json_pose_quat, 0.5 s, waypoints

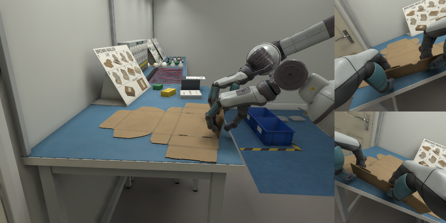R 721 -31 44, 19 24 -95, 98 -2 19, 0, tips 20 49 152, 29 67 153, 6 65 153. L 732 115 39, 19 -24 -95, -98 -1 -20, 21, tips 23 -43 150, 29 -81 153, 6 -86 153. Base. Camera 869 829 332, 6 -94 -32, -100 -7 0
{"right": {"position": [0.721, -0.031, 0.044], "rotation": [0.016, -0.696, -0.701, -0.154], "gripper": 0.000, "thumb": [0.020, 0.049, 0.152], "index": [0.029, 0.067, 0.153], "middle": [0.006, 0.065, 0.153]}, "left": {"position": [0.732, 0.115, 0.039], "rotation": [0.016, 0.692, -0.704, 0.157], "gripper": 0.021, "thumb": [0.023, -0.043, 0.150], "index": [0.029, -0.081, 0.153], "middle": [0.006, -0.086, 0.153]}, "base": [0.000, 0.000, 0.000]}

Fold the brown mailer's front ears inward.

{"right": {"position": [0.721, -0.030, 0.044], "rotation": [0.017, -0.696, -0.702, -0.153], "thumb": [0.025, 0.073, 0.142], "index": [0.029, 0.056, 0.148], "middle": [0.007, 0.059, 0.150]}, "left": {"position": [0.725, 0.106, 0.038], "rotation": [0.016, 0.690, -0.706, 0.157], "gripper": 0.000, "thumb": [0.023, -0.059, 0.146], "index": [0.029, -0.067, 0.150], "middle": [0.006, -0.075, 0.151]}}
